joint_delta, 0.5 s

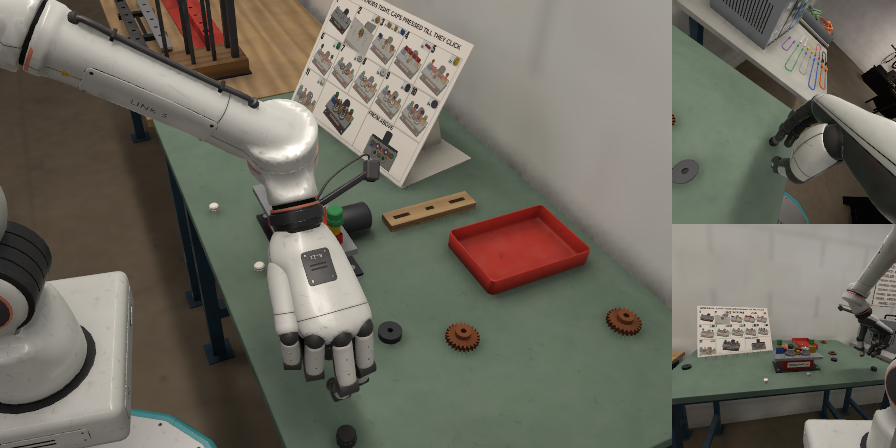R joints 6 -5 127 -61 67 81, 474 -167 94, -1 1 -100, 15 -99 -1, 29, tips 21 41 176, 34 92 178, 9 92 177, -14 57 94, -31 55 85. Torso joints 392. Base. Camera 358 -676 755, 17 75 -64, 98 -22 0

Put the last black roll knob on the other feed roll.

R599499541511305442501t500501500i499500500m500500500r500499500l500500500 B500500500
